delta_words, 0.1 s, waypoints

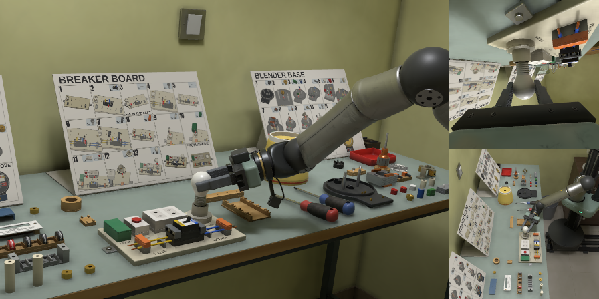R -16 403 1174, -94 32 -11, 12 0 -99, 43. Camera 500, 2 27 96, 100 -9 0

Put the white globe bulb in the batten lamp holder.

R down 4 close 3
